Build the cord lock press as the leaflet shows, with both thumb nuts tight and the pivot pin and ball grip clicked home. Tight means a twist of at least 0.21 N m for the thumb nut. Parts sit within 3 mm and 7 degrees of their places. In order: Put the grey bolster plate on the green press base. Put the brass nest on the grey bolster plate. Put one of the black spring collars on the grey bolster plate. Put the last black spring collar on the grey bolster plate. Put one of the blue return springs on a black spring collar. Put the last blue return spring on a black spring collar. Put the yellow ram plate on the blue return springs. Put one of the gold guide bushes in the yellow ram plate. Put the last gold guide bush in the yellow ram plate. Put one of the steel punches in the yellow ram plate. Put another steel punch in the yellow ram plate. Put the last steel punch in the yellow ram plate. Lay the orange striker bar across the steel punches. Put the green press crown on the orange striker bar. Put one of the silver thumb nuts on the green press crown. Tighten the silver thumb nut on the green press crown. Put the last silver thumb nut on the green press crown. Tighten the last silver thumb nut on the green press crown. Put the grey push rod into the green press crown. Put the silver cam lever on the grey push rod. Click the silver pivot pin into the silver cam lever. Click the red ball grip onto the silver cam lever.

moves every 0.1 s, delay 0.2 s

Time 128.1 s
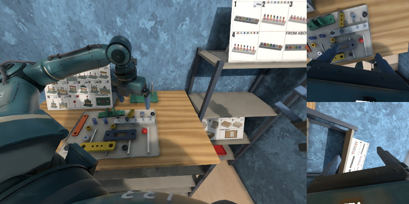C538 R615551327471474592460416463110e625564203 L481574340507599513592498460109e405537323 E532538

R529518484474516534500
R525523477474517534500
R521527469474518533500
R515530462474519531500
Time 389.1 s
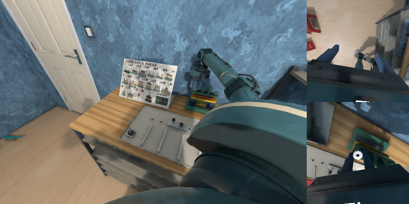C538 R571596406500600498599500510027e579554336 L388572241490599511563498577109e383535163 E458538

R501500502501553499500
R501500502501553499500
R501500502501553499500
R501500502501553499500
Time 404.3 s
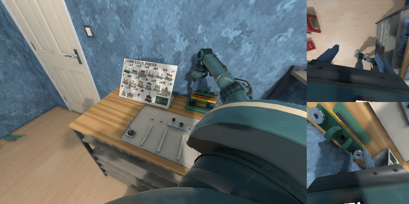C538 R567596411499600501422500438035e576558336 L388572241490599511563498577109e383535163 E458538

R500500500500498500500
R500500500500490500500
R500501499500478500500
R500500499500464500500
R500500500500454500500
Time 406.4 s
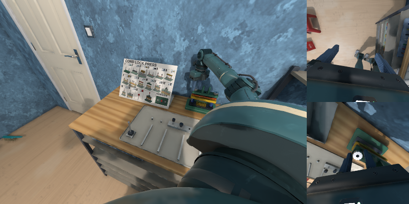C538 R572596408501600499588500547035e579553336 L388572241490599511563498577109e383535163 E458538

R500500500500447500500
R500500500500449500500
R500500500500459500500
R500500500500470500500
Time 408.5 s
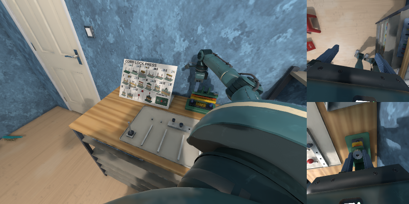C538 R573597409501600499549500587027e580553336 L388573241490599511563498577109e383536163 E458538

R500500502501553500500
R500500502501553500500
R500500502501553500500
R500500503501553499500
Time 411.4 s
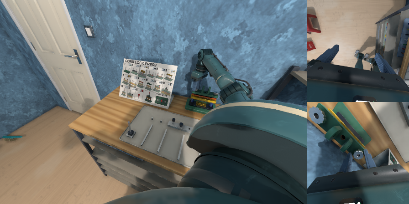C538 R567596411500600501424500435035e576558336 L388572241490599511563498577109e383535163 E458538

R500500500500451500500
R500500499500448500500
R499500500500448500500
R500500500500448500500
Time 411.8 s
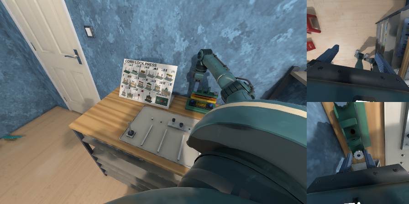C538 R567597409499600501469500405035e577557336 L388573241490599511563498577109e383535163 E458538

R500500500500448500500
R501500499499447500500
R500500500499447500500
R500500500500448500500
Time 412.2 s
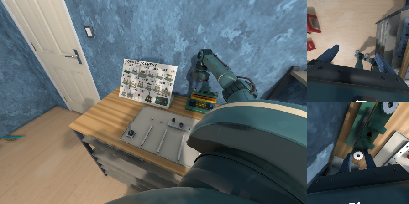C538 R568597407499600500542500409035e578556336 L388573241490599511563498577109e383536163 E458538

R500500500500448500500
R500500500500447500500
R499500500500448500500
R500500500500448500500
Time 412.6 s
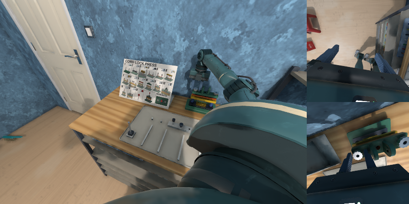C538 R570597406500600499596500473035e579555336 L388573241490599511563498577109e383535163 E458538

R500501500500448500500
R500501500500448500500
R500500500500447500500
R500499500500447500500
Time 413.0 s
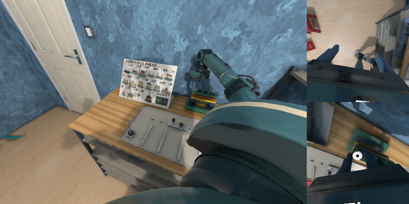C538 R572597408500600499588500547035e579554336 L388573241490599511563498577109e383535163 E458538

R500499500500448500500
R500500500500448500500
R500500500500453500500
R500500500500463500500
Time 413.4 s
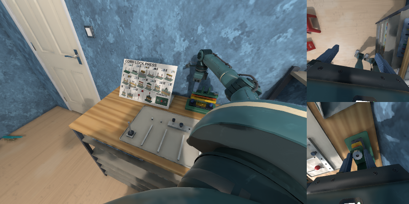C538 R573597409501600499541500591035e580553336 L388573241490599511563498577109e383535163 E458538

R500500501500476500500e501496500
hold
R500499500
R500499499500500500500
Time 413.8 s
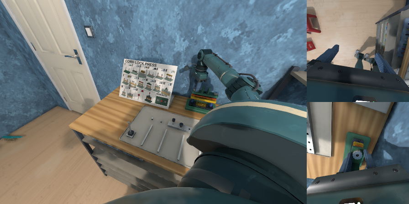C538 R572596411501600500485500599035e580552336 L388573241490599511563498577109e383535163 E458538

R500500500500500499465
hold
R500500500500500500500
hold
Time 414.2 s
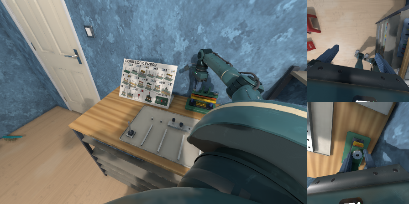C538 R572596411502600500485501599028e580551336 L388572241490599511563498577109e383535163 E458538

hold
hold
R500500501500505500500
R500500501500515500500
R500500501501527500500
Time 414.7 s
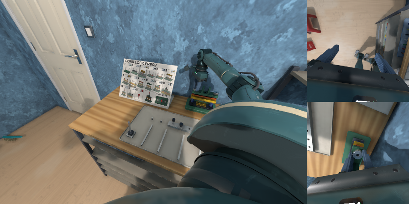C538 R572596411502600500485501599027e580551336 L388572241490599511563498577109e383535163 E458538

R500500501501538500500
R500500501501546500500
R500500501501550500500
R500500502500550500500
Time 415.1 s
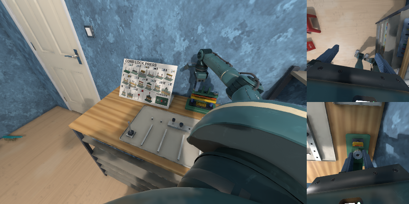C538 R573596410502600499527500596027e580552335 L388572241490599511563498577109e383535163 E458538

R500500502500550500500
R500500502501549500500
R501500500501549500500
R501500500501544500500
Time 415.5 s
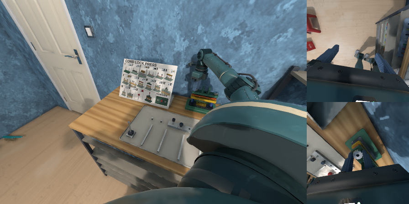C538 R572596408501600498583500556028e579553336 L388573241490599511563498577109e383535163 E458538

R501500500500535500500
R500501501500523500500
R500501501500511500500
hold
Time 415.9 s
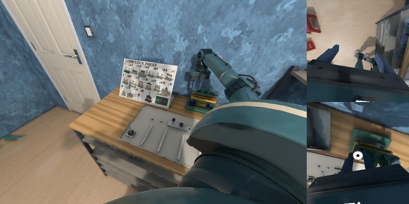C538 R571596407500600499600500503028e579554336 L388572241490599511563498577109e383535163 E458538

hold
R500501500500501500515
R501501500500501500508
R500500500500500500500
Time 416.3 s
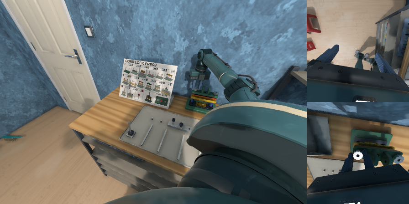C538 R571596407500600499600500498028e579554336 L388572241490599511563498577109e383535163 E458538

hold
hold
R500500500
hold
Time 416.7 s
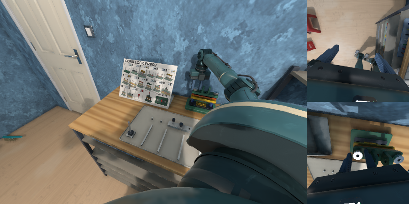C538 R571596407500600499600500498036e579554336 L388572241490599511563498577109e383535163 E458538

hold
R500496500
R500490500
R500485499
R499485497500498500500
R496488493500494500500
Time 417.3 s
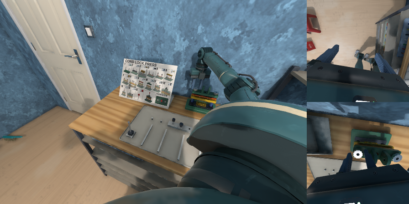C538 R571593406500600499600500498036e579553336 L388572241490599511563498577109e383535163 E458538

R493492487500490500500
R490496482500486500500e521489487
R488498479500483500500
R485500476500482500500
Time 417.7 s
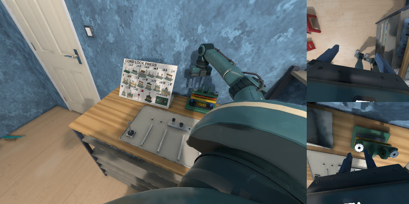C538 R569589402500600499599500511036e585550333 L388573241490599511563498577109e383535163 E458538

R484501476499481500500
R484503474499481501500
R483507473500481501500
R483512470500481501500
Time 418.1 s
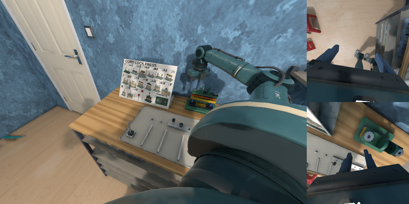C538 R563590392501600499593500538036e593540326 L388573241490599511563498577109e383536163 E458538

R483516470499481501500
R485518470499482500500
R485518470500482500500
R484518470500481501500
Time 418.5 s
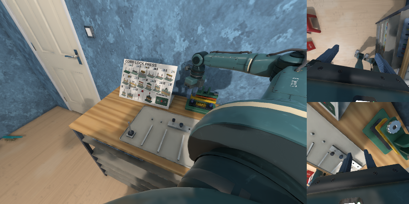C538 R556596380501600499579500561036e596526322 L388573241490599511563498577109e383536163 E458538

R483518470500481501500
R483518471500482500500
R484517472500482500500
R485515474499483500500
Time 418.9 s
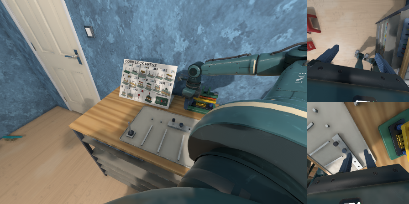C538 R551603370501600500562500578036e597523320 L388573241490599511563498577109e383536163 E458538

R487514477499485500500
R490514482500488500500
R492516486500492500500
R495518492500496500500
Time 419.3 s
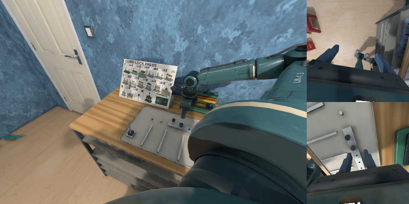C538 R545609360501600499542500591036e597523320 L388573241490599511563498577109e383536163 E458538

R498519497
R500517499
R500515499
R500513500
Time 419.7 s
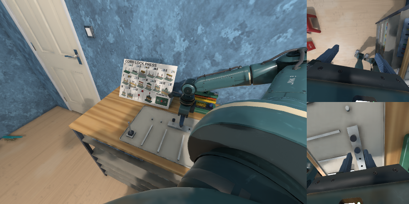C538 R543617357501600500537500593036e596526322 L388573241490599511563498577109e383536163 E458538

R500512500
R501510500
R501508501
R500505501
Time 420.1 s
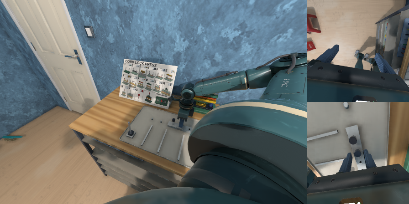C538 R543623357501600500537500593036e595530323 L388573241490599511563498577109e383536163 E458538

hold
hold
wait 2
R500500499500499500496
R500500498500499500464
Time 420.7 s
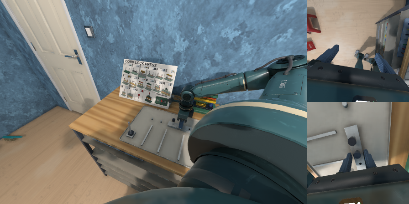C538 R543624357501600500537500593036e595531324 L388573241490599511563498577109e383536163 E458538

hold
hold
hold
hold
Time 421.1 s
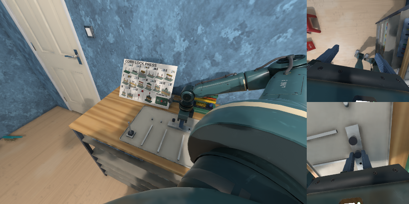C538 R543624357501600500536500593021e595531323 L388573241490599511563498577109e383536163 E458538

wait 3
R500496500
R500491500
R500487500
R500486500
R500485500
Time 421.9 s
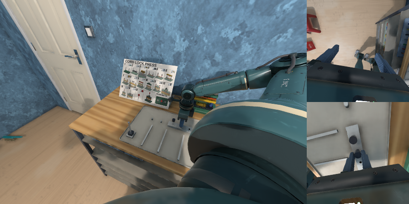C538 R543621357501600500536500593020e596529323 L388573241490599511563498577109e383536163 E458538

R500484500
R501480501
R502476502
R508474506
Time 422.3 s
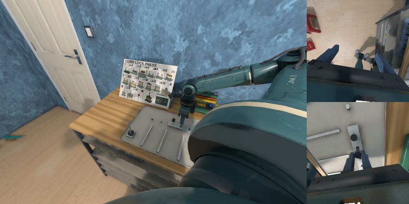C538 R543614357501600500536500593020e596524321 L388573241490599511563498577109e383536163 E458538

R515475512
R521474519
R525473523
R527473524
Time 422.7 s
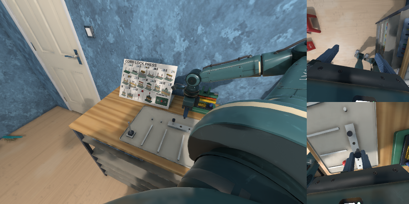C538 R549603362501600500536500593020e597517317 L388573241490599511563498577109e383536163 E458538

R528474524
R529474523
R529473523
R529474524
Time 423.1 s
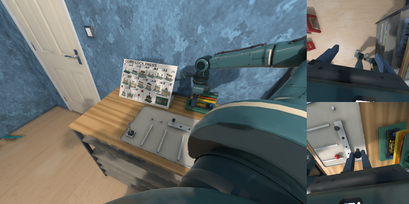C538 R561592372501600500536500593020e598513313 L388573241490599511563498577109e383536163 E458538

R527475525
R526477527
R526480529
R524487530
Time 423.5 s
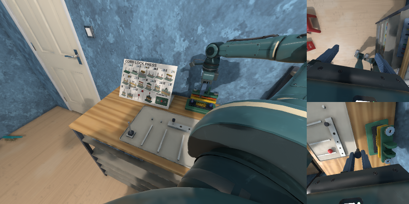C538 R571582381501600500536500593020e599514313 L388573241490599511563498577109e383536163 E458538

R521494531
R519498530
R517500526e489521519
R514500521
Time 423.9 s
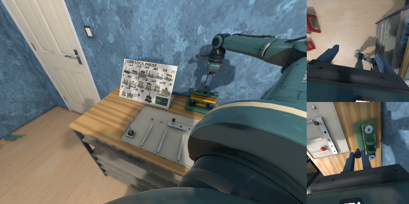C538 R581577394501600499536500593020e596521319 L388573241490599511563498577109e383536163 E458538

R511500516
R507500512
R505499509
R502500505
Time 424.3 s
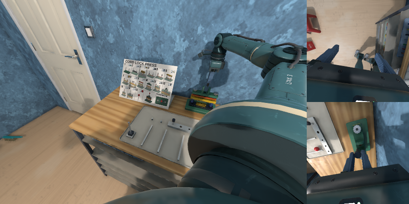C538 R586577401501600499536500593020e592527326 L388573241490599511563498577109e383536163 E458538

hold
R500499501
hold
hold
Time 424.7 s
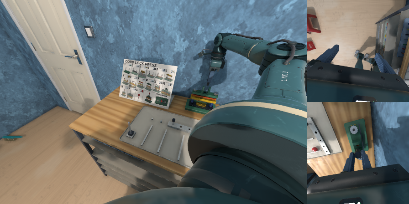C538 R587577403501600500536500593020e589525328 L388573241490599511563498577109e383536163 E458538

hold
R500504500
R500508500
R500512500
R500514500500501500500
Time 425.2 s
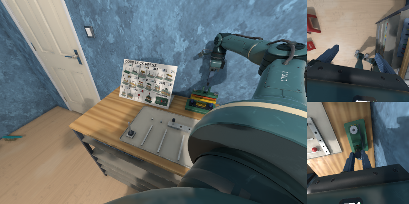C538 R587578404501600500536500593020e589525328 L388573241490599511563498577109e383536163 E458538

R500516500
R500516500
R500515500
R499513500
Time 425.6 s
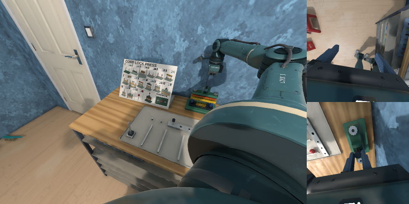C538 R587585403501600500537500593020e590528328 L388573241490599511563498577109e383536163 E458538

R499510500
R500507500
R500506501
R500506501
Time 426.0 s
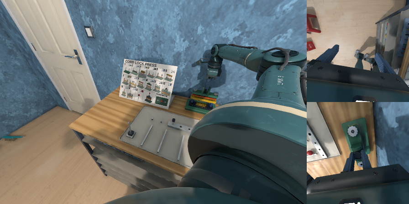C538 R587590403501600500537500593020e590530328 L388573241490599511563498577109e383536163 E458538

R500504501
R500503500
R500503500
hold
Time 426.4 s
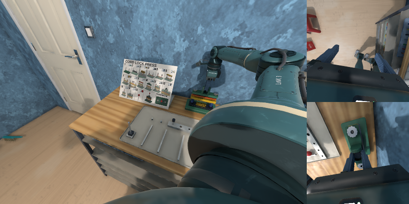C538 R587591404501600500537500593020e590530329 L388573241490599511563498577109e383536163 E458538

R500502501500500501500
hold
hold
R500502501
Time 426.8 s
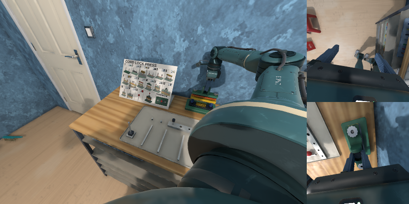C538 R587592403501600499537501593020e590530329 L388573241490599511563498577109e383536163 E458538

R499504501
R499506501
R499507501
R499507501
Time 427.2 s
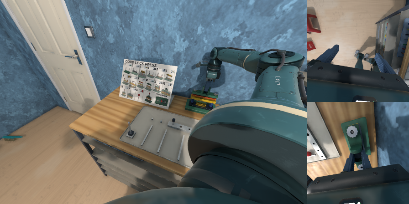C538 R587593404501600499537500593020e590530329 L388573241490599511563498577109e383536163 E458538

R499506501
R499504501
R499503501
hold
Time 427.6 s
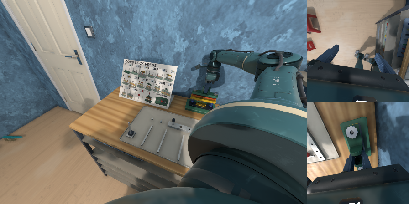C538 R587596404501600499537500593020e589531329 L388573241490599511563498577109e383536163 E458538

hold
hold
R499500501500500500514
R499500501500500500509
R500500501
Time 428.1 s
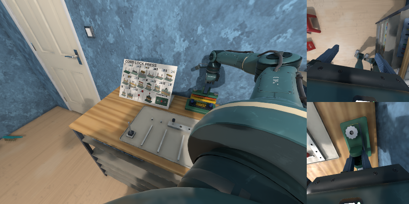C538 R587597404501600499537500593020e589531329 L388573241490599511563498577109e383536163 E458538

hold
hold
hold
R500496500
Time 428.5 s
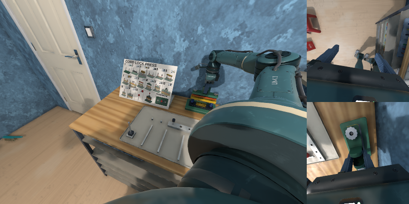C538 R587597404501600499537500593029e589530330 L388573241490599511563498577109e383536163 E458538

R501491499
R501484500
R500480500
R497478498
R495480494
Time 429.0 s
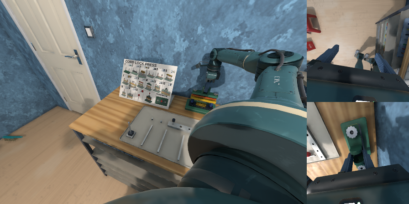C538 R587593404501600499537500593029e589530329 L388573241490599511563498577109e383536163 E458538

R492486490e509502491
R488492487e510497489
R485494485
R479495479
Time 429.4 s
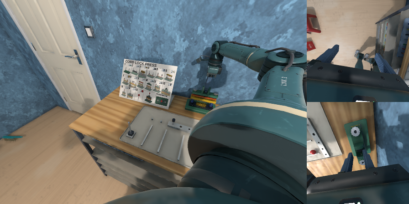C538 R584584401501600499537500593029e593528326 L388573241490599511563498577109e383535163 E458538

R473497472
R468499471
R463502474
R460504479
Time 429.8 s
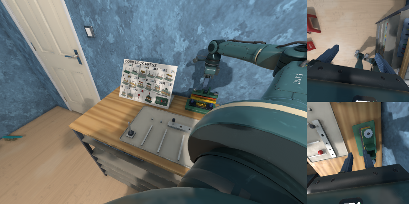C538 R576583393501600500537500593029e596523321 L388573241490599511563498577109e383536163 E458538

R458505482e497500503
R458506483
R459507482
R459506482
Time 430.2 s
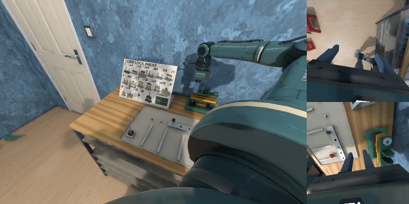C538 R558584383501600500537500593029e595520321 L388573241490599511563498577109e383536163 E458538

R459506482e494522513
R461505483e491517513
R465504485e487497512
R465503486
